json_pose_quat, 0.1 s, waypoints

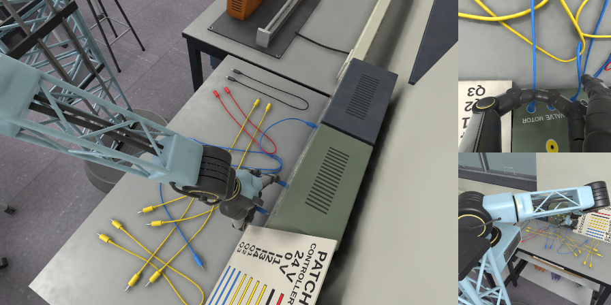R 825 -270 51, 37 18 -91, 3 98 21, 0, tips 0 -11 159, 30 95 176, 0 7 161, -30 94 176. Camera 811 -469 712, -15 44 -89, 93 37 3
{"arm": {"position": [0.825, -0.270, 0.051], "rotation": [0.189, 0.033, 0.976, 0.099], "gripper": 0.000, "thumb": [0.000, -0.011, 0.159], "index": [0.030, 0.095, 0.176], "middle": [0.000, 0.007, 0.161], "ring": [-0.030, 0.094, 0.176]}}

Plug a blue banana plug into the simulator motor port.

{"arm": {"position": [0.831, -0.269, 0.058], "rotation": [0.188, 0.034, 0.976, 0.102], "thumb": [0.000, 0.004, 0.149], "middle": [0.000, -0.017, 0.144], "ring": [-0.030, 0.095, 0.176]}}
